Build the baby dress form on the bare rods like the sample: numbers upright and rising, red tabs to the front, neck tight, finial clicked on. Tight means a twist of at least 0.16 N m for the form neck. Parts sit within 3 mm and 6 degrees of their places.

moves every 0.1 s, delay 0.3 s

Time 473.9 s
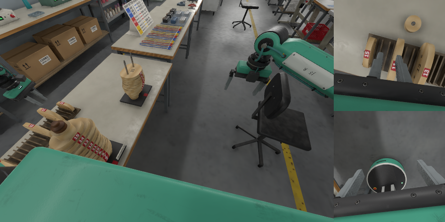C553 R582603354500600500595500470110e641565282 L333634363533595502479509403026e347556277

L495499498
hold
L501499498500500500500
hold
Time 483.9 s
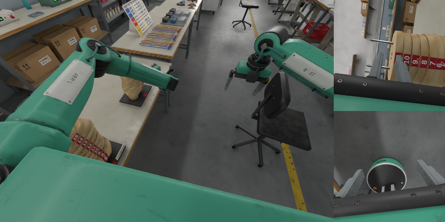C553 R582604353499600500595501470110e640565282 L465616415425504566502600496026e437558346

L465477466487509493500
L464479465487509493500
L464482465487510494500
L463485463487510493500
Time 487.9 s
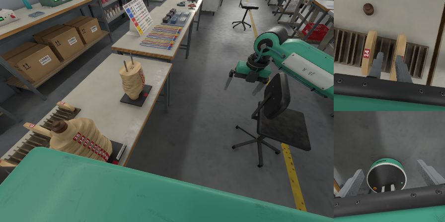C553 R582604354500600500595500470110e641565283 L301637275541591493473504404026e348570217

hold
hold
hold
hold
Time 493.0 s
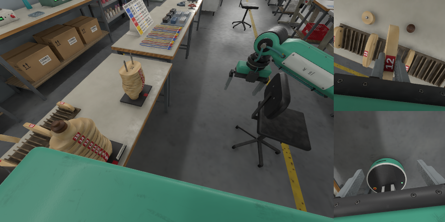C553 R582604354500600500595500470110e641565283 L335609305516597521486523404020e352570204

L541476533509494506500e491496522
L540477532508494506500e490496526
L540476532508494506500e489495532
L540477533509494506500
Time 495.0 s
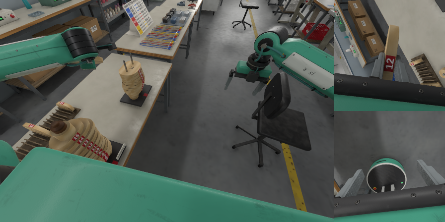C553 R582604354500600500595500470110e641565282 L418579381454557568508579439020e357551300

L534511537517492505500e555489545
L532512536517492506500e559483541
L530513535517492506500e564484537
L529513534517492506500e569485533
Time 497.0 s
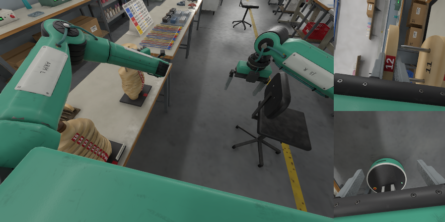C553 R582604353500600500595500470110e641565282 L453596422425500567500600500020e425546344

L500517498
L500516499
L500517499
L500515499
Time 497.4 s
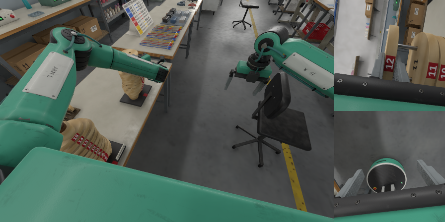C553 R582604353500600500595500470110e641565282 L453604422425500567500600500020e426552345

L500513499
L500507499
hold
hold
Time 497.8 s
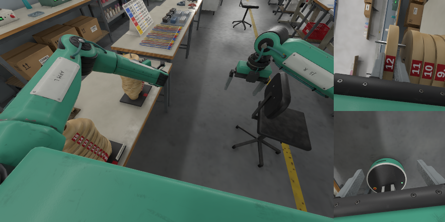C553 R582604353500600500595500470110e641565282 L453612422426500567500600500020e428557345

L500499499500500500514
L500499499500500500506
hold
hold
L501499498
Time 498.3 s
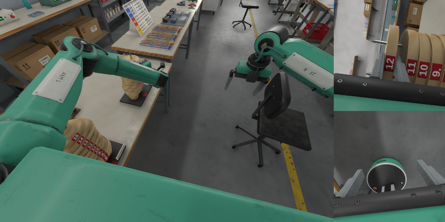C553 R582604353500600500595500470110e641565282 L453613422426500567500600500027e429558345

L508499496
L518499493
L528499490e526499502
L534499488e531496502
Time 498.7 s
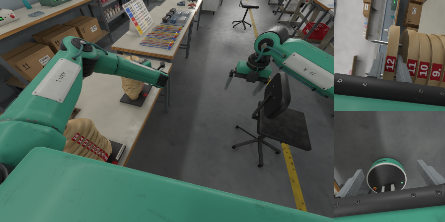C553 R582604354500600500595500470110e641565282 L453613422425501567501600500026e429558345

L524496489500500500500e522494501
L511495488498501499500e505495501
Re498500502 L496493483495502497500e486488499
L485492475492504495500
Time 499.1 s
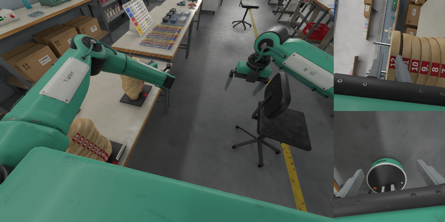C553 R582603353500600500595500470110e640565282 L463613419426500567500600500026e436557346

L477487468489505493500
L471485463487506492500
L466486460486507491500
L463488459485507491500
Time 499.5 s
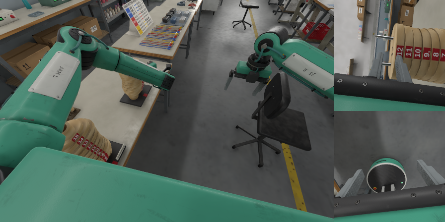C553 R582604353500600500595500470110e641565282 L461611411429510570505599491026e431551345

L461491460484507491500
L460494461484508491500e429493462
L458498460483508491500
L457501461483508491500
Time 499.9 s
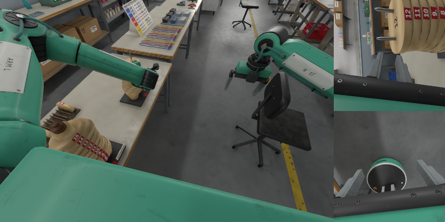C553 R582604354500600500595500470110e641566282 L447605395440533573515594469026e405540338

L456504463484509491500
L456507464484509492500e435525432
L456510465485509493500e442534427
L455513468486509493500
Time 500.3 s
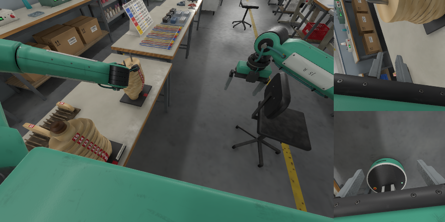C553 R582604354500600500595500470110e641565282 L430605379454557568520581446026e376538319

L454516470486509493500
L455518471486509493500
L455519473486509493500
L454520475486509493500e490529439
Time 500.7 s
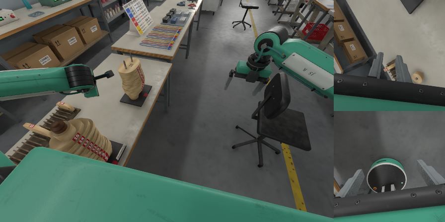C553 R582604354500600500595500470110e641566282 L411610365470575559520565427026e351550288

L452520477487509493500
L452520478488510493500
L452519480488511493500e501514465
L451518482488511492500e502511475
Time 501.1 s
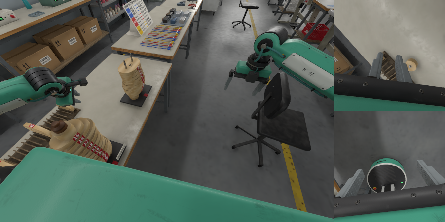C553 R582604354500600500595500470110e641565283 L391618355486588545515547413026e343563258

L450517484489510491500e502507485
L450516486490510491500e501503494
L449515487490511491500e500500502
L449514489490511491500e499497511
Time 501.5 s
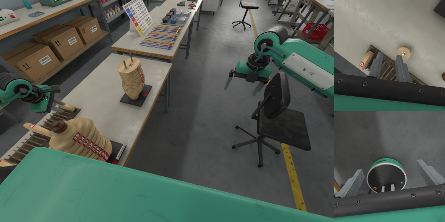C553 R582604354500600500595500470110e641566283 L370627347503595530505530405026e343571241

L449514490490511490500e498493520
L449514491490511490500e498489528
L448512493491511490500
L448510494491511490500e501474551
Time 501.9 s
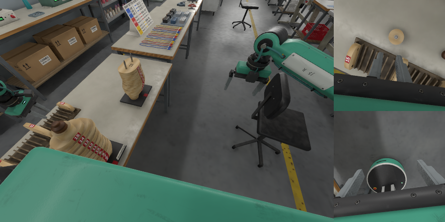C553 R582604354500600500595500470110e641566283 L348634343520597514494516401026e343571240

L452508495492510491500e504471561
L458506496494508493500
L469504498495506495500
Re498500501 L479501499497505497500e514497546
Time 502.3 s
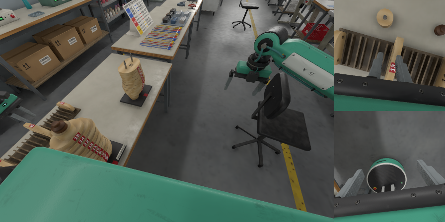C553 R582604354500600500595500470110e641566283 L326639340537593497479505402026e343565256

L490500499
hold
hold
hold
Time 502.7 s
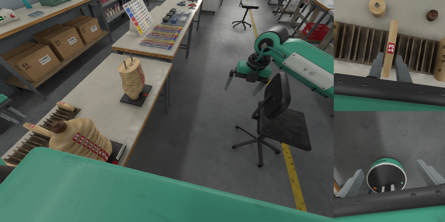C553 R582604354500600500595500470110e641565282 L314641340544589488471501404026e347558279

hold
hold
hold
L502498499
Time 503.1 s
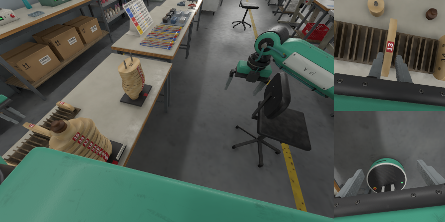C553 R582603354500600500595500470110e641565282 L314641340543589488471501404026e348558280

hold
hold
hold
L505505497500500500507
L508512495499500499500
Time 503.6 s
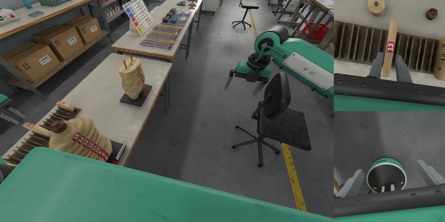C553 R582603354500600500595500470110e641565282 L314641340543589488471501404026e348558280

L511518494
Re498500502 L512520495e500506499
L512521495
L511521495
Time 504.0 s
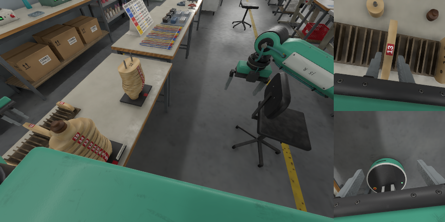C553 R582603354500600500595500470110e641565282 L316645339544589487471500404033e348559280

L510517496
L508512496
L505505498
L502501498
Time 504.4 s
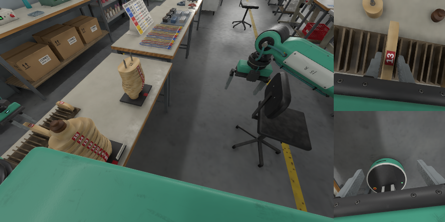C553 R582603354500600500595500470110e641564282 L321654337544589487471500404033e348560280

hold
hold
L501498499500500501467
hold
